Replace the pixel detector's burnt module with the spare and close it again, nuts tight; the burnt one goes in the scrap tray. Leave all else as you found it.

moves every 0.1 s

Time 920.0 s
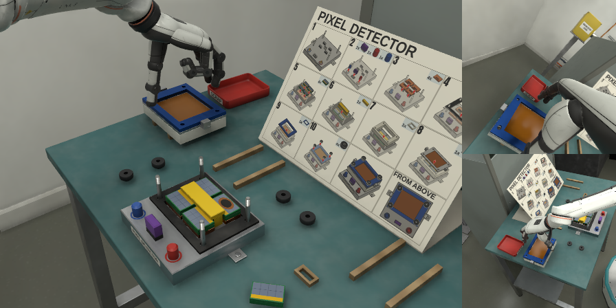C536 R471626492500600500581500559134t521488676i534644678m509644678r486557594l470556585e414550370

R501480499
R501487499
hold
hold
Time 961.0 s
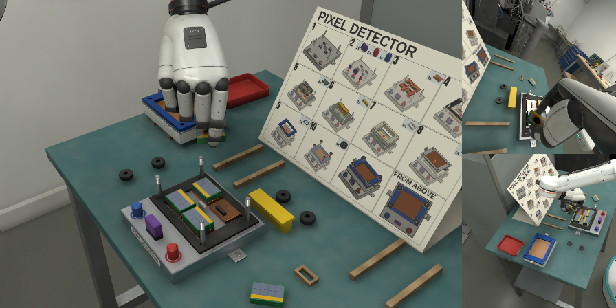C536 R490616431499600500519500402013t521543676i522590677m510564589r486561580l469559573e426536375

R495498521501482500500
R494498520501482499500
R493498520501482499500
R494498521501482500500
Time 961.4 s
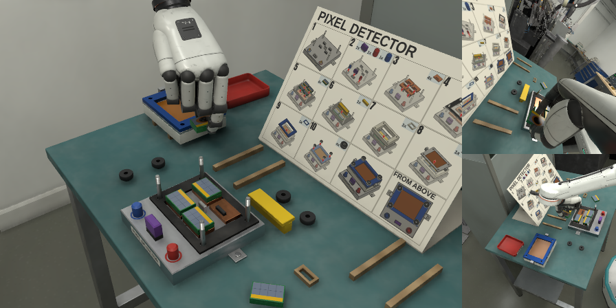C536 R487615441499600500545500411013t521543676i523590677m510564589r486561580l469559573e422535377

R496499523501482500500
R495498523501482499500
R494497521501482499500
R494498521501482500500
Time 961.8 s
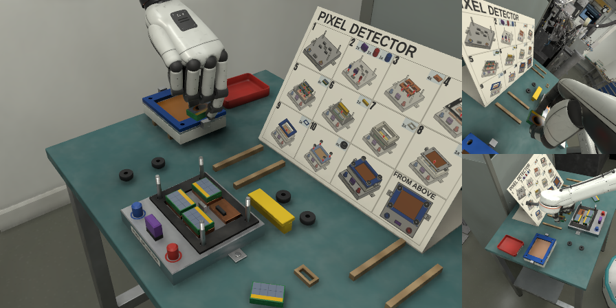C536 R485615450499600499565500424013t521543676i523590677m510564589r486561580l469559573e419535378

R495499522501482500500
R496500523502482500500
R497500523502482500500
R499500523501482500500
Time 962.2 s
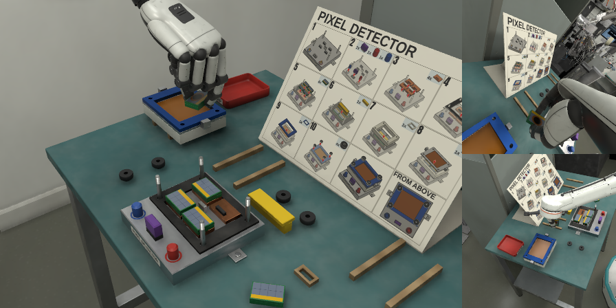C536 R483615462499600499586501448013t521543676i523590677m510564589r486561580l469559573e417535379

R501500524501481500500
R503500523502482499500
R505499523502482499500
R506500522502482500500
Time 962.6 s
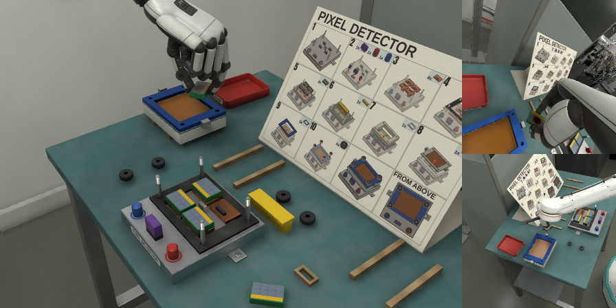C536 R483616472499600499596500471013t521543676i523590677m510564590r486561580l469559573e417536380

R507501521502482500500
R509501521502482500500
R510502521502482500500
R511502520502482500500
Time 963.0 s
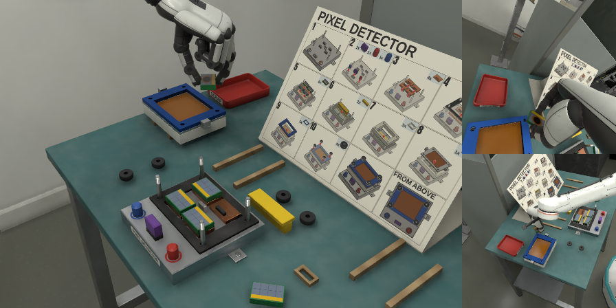C536 R486617482499600498600501499013t521543676i523590677m510564589r486561580l469559573e419537382

R510502520502482500500
R510500520502482500500t503517496i502483495
R510500520502482500500
R510500520502482500500
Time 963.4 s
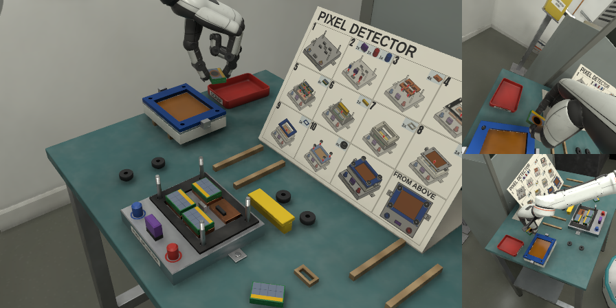C536 R491618493499600498595502531013t522543676i522590677m510564589r486561580l469559573e422540384

R510501520502482500500
R511502520502482500500
R510502520503482500500
R509502519502482500500
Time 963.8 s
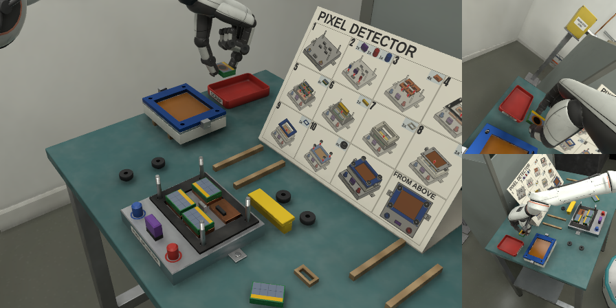C536 R494620503499600498583502556013t522543676i522590677m510564589r486561580l469559573e426544387

R508502518502483500500
R508501518502482500500
R509501517502485501500
R510501517502492501500
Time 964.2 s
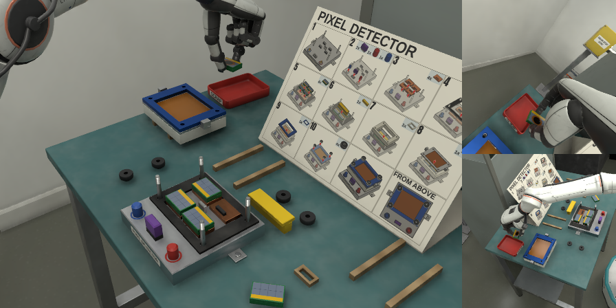C536 R497621511500600498566502575013t522543676i522590677m510564589r486561580l469559573e432551392

R509503518
R507504517
R506506516
R506508514
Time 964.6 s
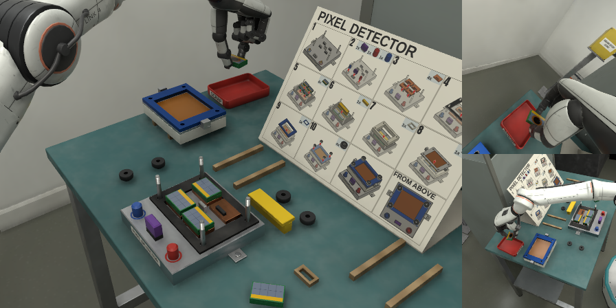C536 R500623520499600499564502577013t522543676i522590677m510564589r486561580l469559573e436562399

R506511511
R504512508
R503513506
R501513503
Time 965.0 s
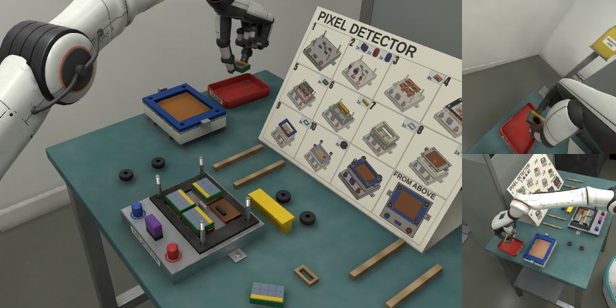C536 R502628524499600499564502577013t522543676i522590677m510564589r486561580l469559573e438571403

R501514501
R501512499
R501511498
R500511497
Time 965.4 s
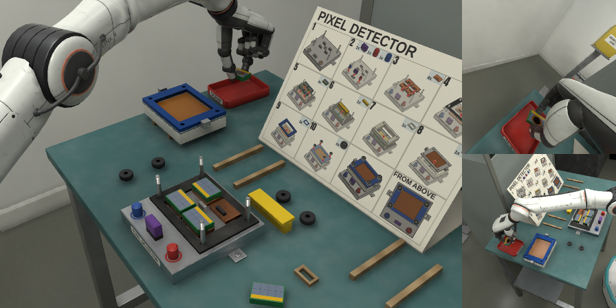C536 R503635524499600499564501577013t522543676i522590677m510564589r486561580l469559573e438572404

R500510498
R501509498
R501509498
R500508499
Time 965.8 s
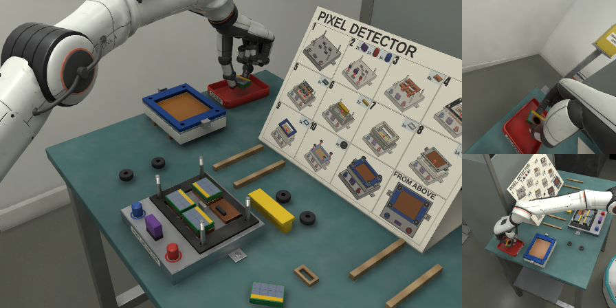C536 R503640524499600499564501577013t522543676i522590677m510564589r486561580l469559573e438571403

R500505500
R500502499
hold
hold
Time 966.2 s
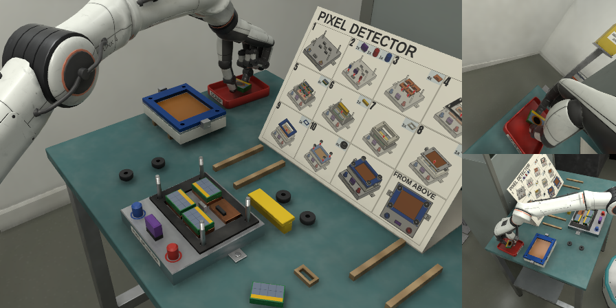C536 R503642524499600499564501577013t522543676i522590677m510564589r486561580l469559573e438572404

hold
hold
hold
R500498498
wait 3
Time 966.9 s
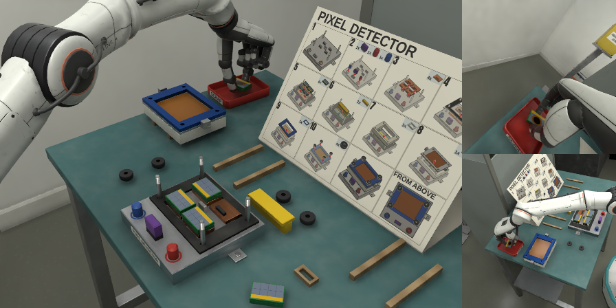C536 R503641524499600499564501577013t522543676i522590677m510564589r486561580l469559573e438572404

Rt501517495
R499501499
R499502499
R500503499
R500502498
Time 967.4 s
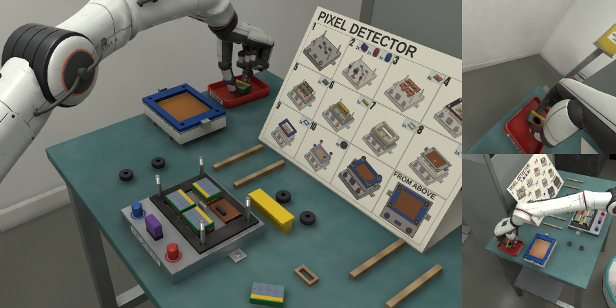C536 R503643524499600499564501577013t521543676i522590677m510564589r486561580l469559573e438572404

R500502499
R500501499
R500501499
R499500498
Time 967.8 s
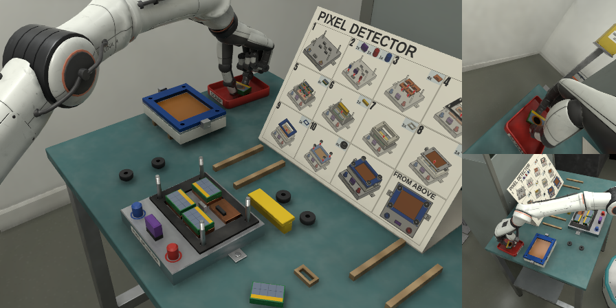C536 R503644525499600499564501577013t521543676i522590677m510564589r486561580l469559573e438572404

R499500499
R499500499
hold
R500500498
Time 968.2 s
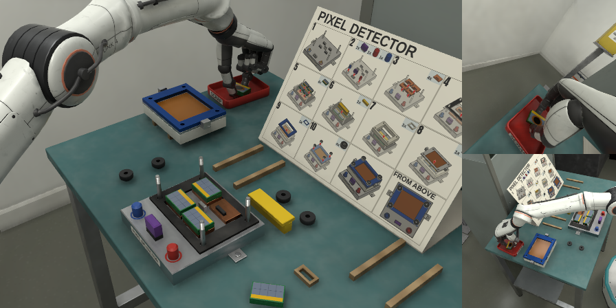C536 R502645525499600499564501577013t521543676i522590677m510564589r486561580l469559573e438572404

R500500498
R500501498
R499501499
hold
R500499499
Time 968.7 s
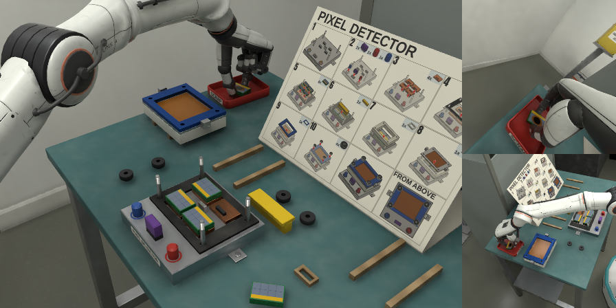C536 R502645525499600500564501577013t521543676i522590677m510564589r486561580l469559573e438572404

hold
R500499498
hold
hold
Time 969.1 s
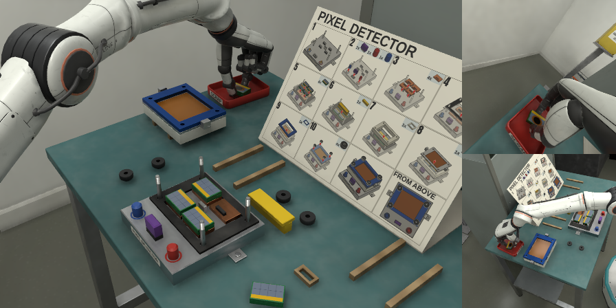C536 R502645524499600499564501577013t521543676i522590677m510564589r486561580l469559573e438572404

hold
R499499499t501509498i501491498
Rt500501500i500499500
Rt500499500i500501500
Rt500499500i500502500
Rt500499500i500502500
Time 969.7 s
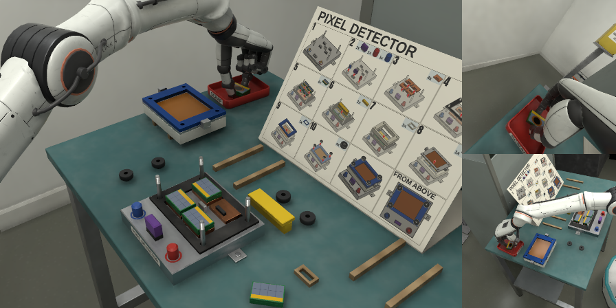C536 R502645525499600499564501577016t521540676i522592678m510564589r486561580l469559573e438572404

Rt500498500i500503500
Rt500494500i500506500m500498504r500497504l501498503
Rt500494500i499508500m499499508r500496505l501496505
Rt500496500i499507500m499500508r500498509l501498507
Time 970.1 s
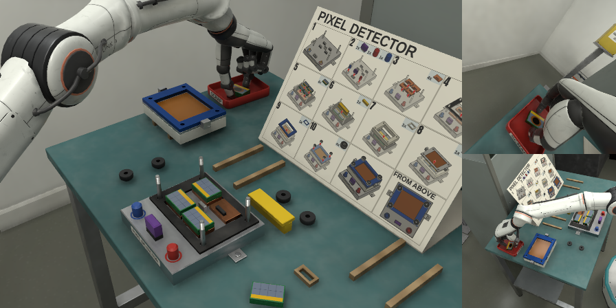C536 R502645525499600499564501577025t521535676i522599677m509563596r486558584l470556577e438572404

Ri499505501m500500509r500499506l500499505
Ri499503501m500499507
Rt500501500i500502500m500499506r500500505l500499505
Rt501508499i501493499m500500501r500500503l501500503
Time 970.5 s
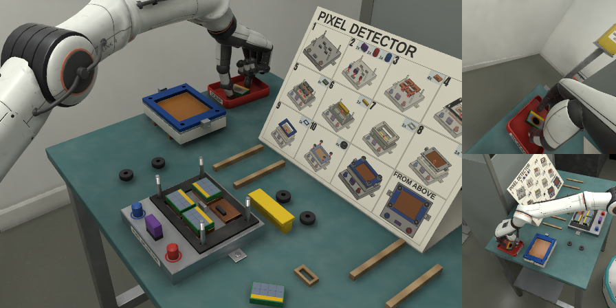C536 R502645525499600500564501577026t521534676i521602678m509561604r486557591l469555582e438572404

Rt502516497i502485497m500500496r500501498l501501498
Rt501519496i502481496r500500496l501501496
R500496498t499492501i499504501m500500503r500500503l500500502
R500491499t499488502i499507502m500500503r500500503l500500503
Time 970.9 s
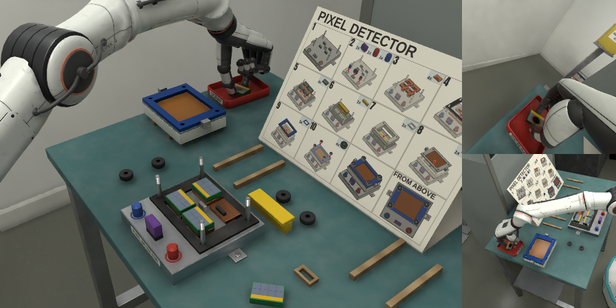C536 R502644524499600499564501577016t521540676i522595677m509561603r486557592l470556583e438572404

R500487499500500499500t499487502i498508502m500500503r500500503l500500503
R500485499t500496501i499502501m500501502r500500501
R500483499i500499500
R500481499t500502499
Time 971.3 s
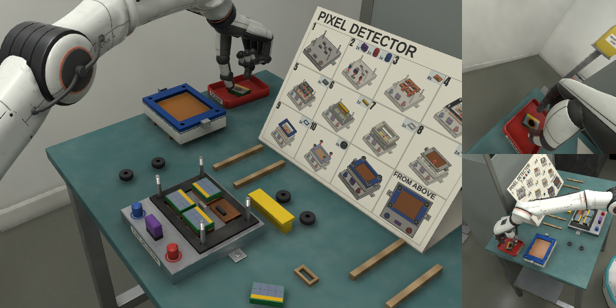C536 R502638525500600499564500577027t521533677i521600679m509562605r486557593l470556584e437571404

R499479499
R499478499t500501500
R499477497
R499477495
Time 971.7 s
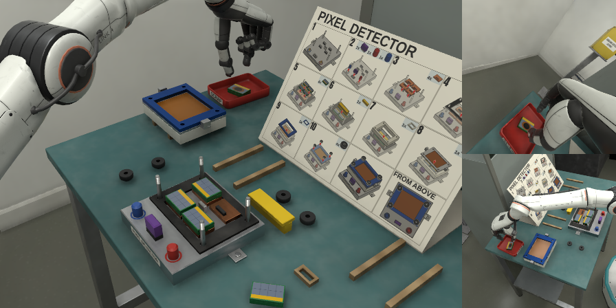C536 R502628524500600499564500577025t521534677i521599678m509562605r486557593l470556584e437571403

R498476491
R495478486
R492482481
R489489476
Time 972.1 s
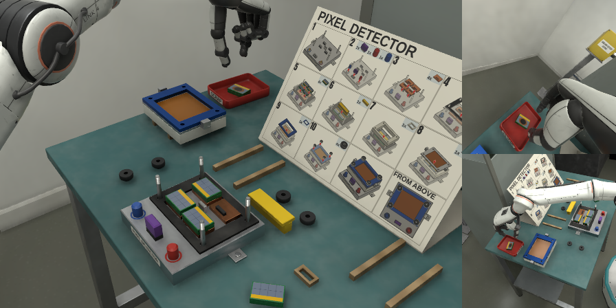C536 R499620518500600500564500577025t521534677i521599678m509562605r486557593l470556584e435561398

R486493473
R484495473
R484496473
R485497472
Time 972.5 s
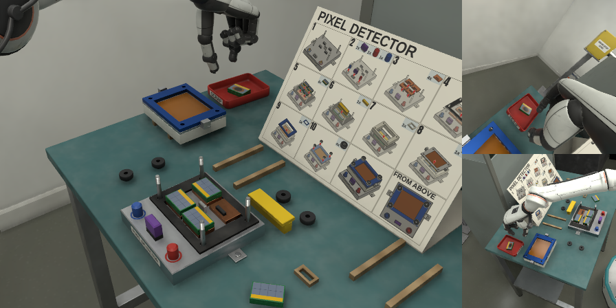C536 R493619507501600500564500577025t521534677i521599678m509562605r486557593l470556584e429545387

R485497471
R484498470
R484499469499504501500
R483498467499512501500
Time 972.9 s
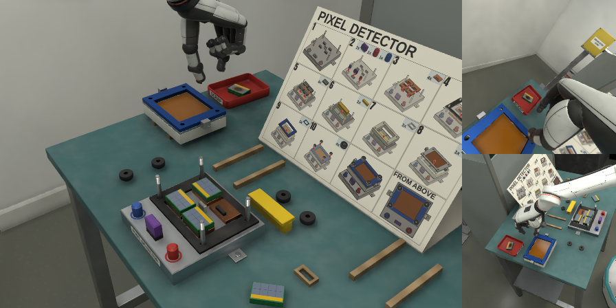C536 R486619494500600500568500573025t521534677i521599678m509562605r486557593l470556584e422535376

R484497467499518501500
R487497467499519500500
R491498466498519500500
R495498463498519500500
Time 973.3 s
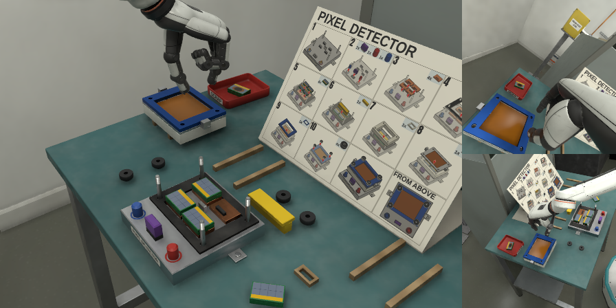C536 R481618479500600501586500551025t521534677i521599678m509562605r486557593l470556584e415528366

R500499462498519500500
R506500462499519500500
R510500463499519500500t500499500
R512498463498519501500
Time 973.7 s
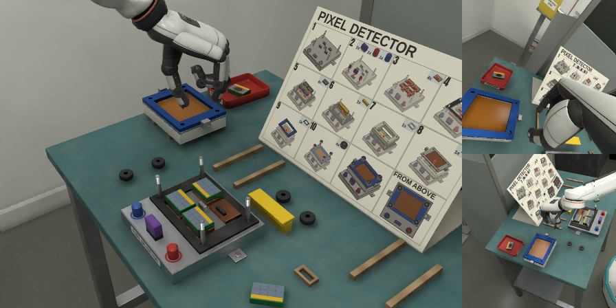C536 R483618464500600502596499528025t521534677i521599678m509562605r486557593l470556584e412525358

R513498462498519501500
R513497462498519500500
R511497463498519500500
R511497464499520500500
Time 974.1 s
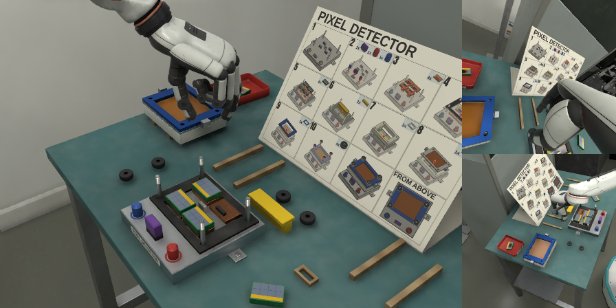C536 R489617446499600501600501496026t521533677i521599678m509562605r486557593l470556584e411523353

R511499464499520500500
R512498464498519500500
R513499463498519500500
R513500461498520500500
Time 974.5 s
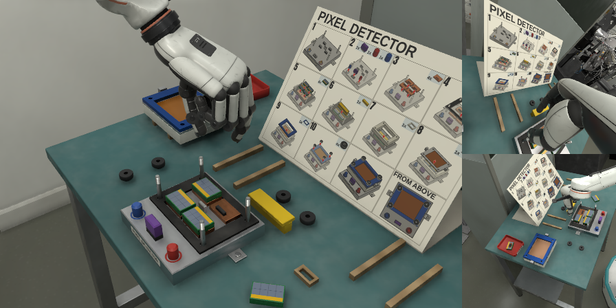C536 R494617430499600501595501467026t521533677i521599678m509562605r486557593l470556584e411522350

R511500461499520500500
R510499463499519500500
R510499464498519500500
R511501465498519500500
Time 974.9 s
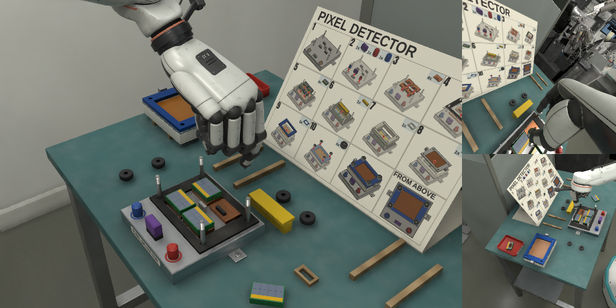C536 R498617416500600501583501445026t521533677i521599678m509562605r486557593l470556584e411522348

R512501464499520500500
R511500463499520500500
R511500464499520500500
R511500467499519500500
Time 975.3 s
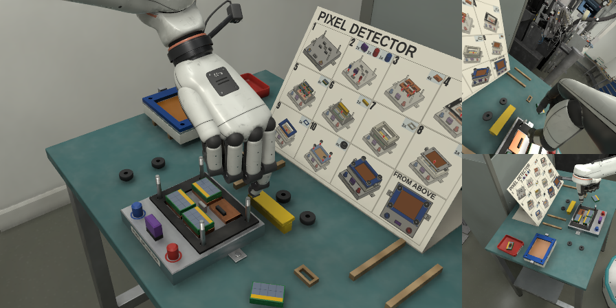C536 R503617401500600502564501423026t521533677i521599678m509562605r486557593l470556584e413522347

R510499469498519500500
R510498469498520500500
R510499470499520500500
R510500471499519500500
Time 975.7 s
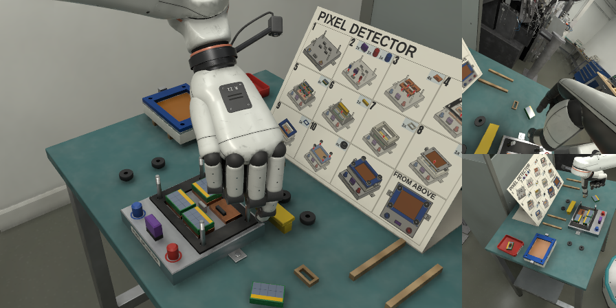C536 R507617385500600501536501407026t521533677i521599678m509562605r486557593l470556584e417523348

R510500470499519500500
R509500472499519500500
R508504473499519500500
R506509476499519500500
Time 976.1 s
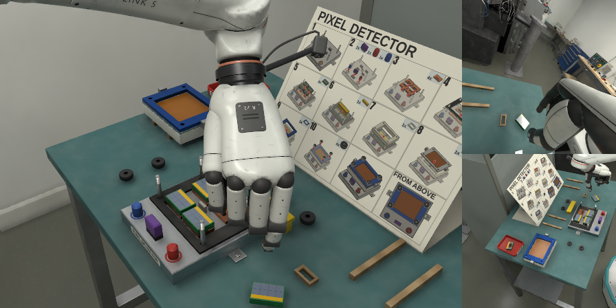C536 R511618375500600501511501401026t521533677i521599678m509562605r486557593l470556584e422524348

R504513481500519500500
R503518487500519500500
R502520493499515500500
R501521496
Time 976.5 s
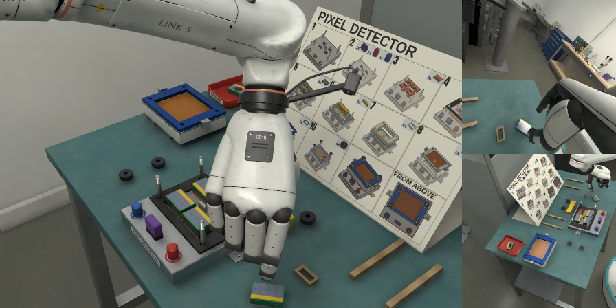C536 R513627369500600500483500401026t521533677i521599678m509562605r486557593l470556584e430527351

R500520498
R500518499
R500516500
R498515500
